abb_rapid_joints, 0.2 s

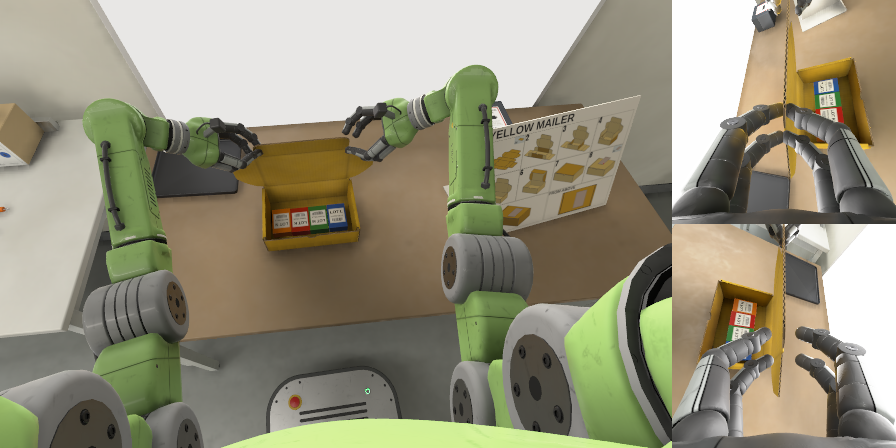R joints 12 -4 78 31 86 -114 24, 607 -118 998, 28 71 -65, 92 1 40, 26, tips 18 -21 147, 18 21 146, -18 21 147, -18 -21 147. L joints 11 -3 76 33 85 -112 25, 611 108 992, 28 -71 -65, -92 -1 -39, 0, tips 18 6 146, 18 -5 146, -18 -5 145, -18 4 146. Torso joints 705. Base. Camera 100 -9 1535, 49 -7 -87, -13 -99 0
T_ROB_R: MoveAbsJ [12.2,-3.8,78.5,31.2,86.3,-114.0,23.7], vmax, fine, tool0;
T_ROB_R: g_MoveTo 25.7;
T_ROB_R: Set_thumb [18.3,-21.1,146.5];
T_ROB_R: Set_index [18.4,20.6,146.2];
T_ROB_R: Set_middle [-18.4,21.2,146.7];
T_ROB_R: Set_ring [-18.4,-21.1,146.7];
T_ROB_L: MoveAbsJ [10.8,-3.0,75.6,33.4,85.2,-112.4,24.8], vmax, fine, tool0;
T_ROB_L: g_MoveTo 0.0;
T_ROB_L: Set_thumb [18.0,6.4,145.9];
T_ROB_L: Set_index [18.4,-5.5,146.0];
T_ROB_L: Set_middle [-18.4,-5.2,145.1];
T_ROB_L: Set_ring [-18.4,3.8,145.7];
Set_torso [705.0];
Set_base [0.0,0.0,0.0];

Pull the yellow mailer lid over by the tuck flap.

T_ROB_R: MoveAbsJ [14.4,-4.7,81.6,30.6,89.0,-117.9,25.7], vmax, fine, tool0;
T_ROB_R: Set_thumb [18.3,-21.2,147.1];
T_ROB_R: Set_index [18.4,20.3,146.4];
T_ROB_R: Set_middle [-18.4,20.7,146.9];
T_ROB_R: Set_ring [-18.4,-20.6,146.8];
T_ROB_L: MoveAbsJ [10.9,-3.0,75.5,33.4,85.1,-112.3,24.6], vmax, fine, tool0;
T_ROB_L: Set_thumb [17.8,-22.6,127.8];
T_ROB_L: Set_index [19.4,38.5,107.0];
T_ROB_L: Set_middle [-18.4,34.6,112.4];
T_ROB_L: Set_ring [-18.4,-37.1,111.8];
